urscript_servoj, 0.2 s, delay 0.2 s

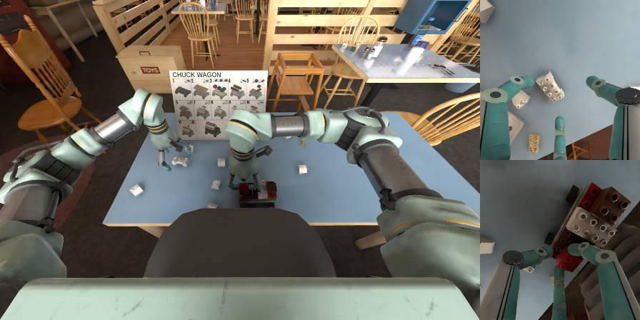R joints 81 16 -88 114 -133 115 59, 381 -12 798, -5 -2 -100, -100 0 5, 30, tips 0 -21 145, 22 11 146, -22 10 146. L joints 64 44 -62 98 -152 128 173, 509 266 784, 0 0 -100, -99 16 0, 92, tips 0 54 146, 46 -27 147, -47 -27 147. Torso joints 257. Base. Head 0 52. Camera 101 1 1286, 62 0 -79, 0 -100 0
servoj([1.4124, 0.2751, -1.5392, 1.9821, -2.3281, 2.0072, 1.0361]) # right
rq_move(200) # right
set_thumb([0.000, -0.021, 0.145]) # right
set_index([0.022, 0.011, 0.146]) # right
set_middle([-0.022, 0.010, 0.146]) # right
servoj([1.1239, 0.7631, -1.0742, 1.7137, -2.6604, 2.2255, 3.0252]) # left
rq_move(90) # left
set_thumb([0.000, 0.054, 0.146]) # left
set_index([0.046, -0.027, 0.147]) # left
set_middle([-0.047, -0.027, 0.147]) # left
set_torso([0.257])
set_base([0.000, 0.000, 0.0000])
set_head([-0.0008, 0.9006])

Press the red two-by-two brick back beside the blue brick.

servoj([1.4072, 0.2755, -1.5441, 1.9802, -2.3320, 2.0029, 1.0346]) # right
rq_move(227) # right
set_index([0.018, 0.010, 0.145]) # right
set_middle([-0.017, 0.010, 0.145]) # right
rq_move(89) # left
set_index([0.047, -0.027, 0.147]) # left
set_base([0.000, 0.000, 0.0003])
set_head([0.0016, 0.9001])
